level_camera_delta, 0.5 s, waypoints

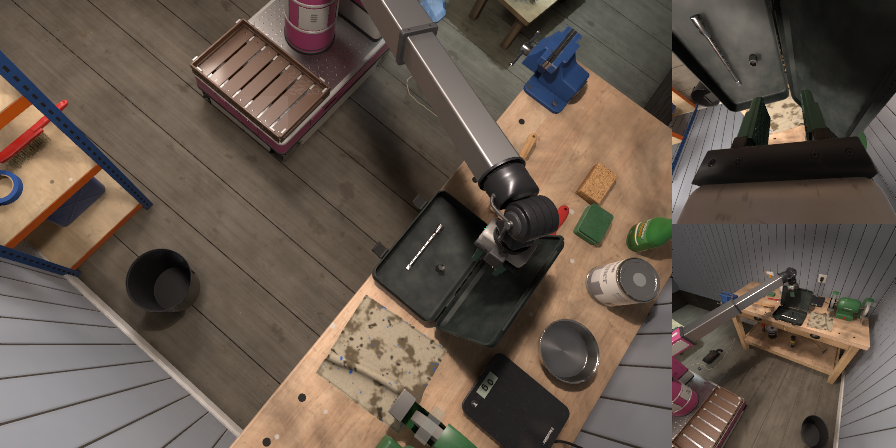R 411 880 175, 1 98 -21, 75 -15 -64, 40. Camera 1081, 9 96 27, 100 -9 0

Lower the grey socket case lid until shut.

R535457464507497482500
